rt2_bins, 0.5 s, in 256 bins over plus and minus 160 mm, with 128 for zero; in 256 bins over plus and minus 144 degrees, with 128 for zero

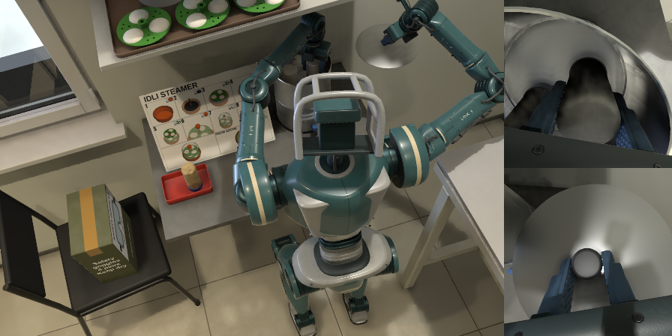R 465 -326 337, 47 18 -86, 37 -93 0, 31. L 523 -89 222, 0 0 -100, -62 -79 0, 49. Base. Camera -614 245 1491, 53 -3 -84, -22 -97 -11

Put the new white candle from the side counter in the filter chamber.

0 128 128 128 128 128 128 255 128 128 127 128 128 128 118 128 128 128
